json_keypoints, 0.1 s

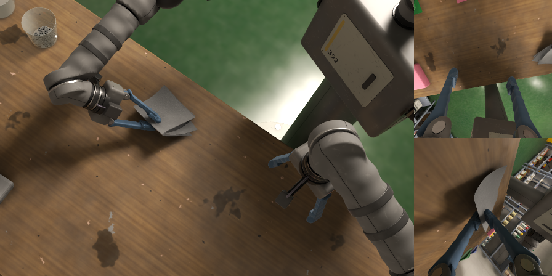R 522 -181 53, -65 49 -59, -75 -28 59, 8. L 379 170 258, 0 0 -100, 3 -100 0, 124. Camera 775 247 1261, -27 -25 -93, -85 52 11
{"right": {"points": [599.9, -239.6, 123.2, 533.0, -177.2, 44.2, 511.6, -185.3, 61.1]}, "left": {"points": [379.5, 170.0, 377.9, 381.6, 97.8, 258.0, 377.2, 241.8, 257.8]}}

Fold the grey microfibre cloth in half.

{"right": {"points": [599.4, -239.8, 122.4, 548.2, -171.4, 31.6, 496.4, -191.0, 71.8]}}
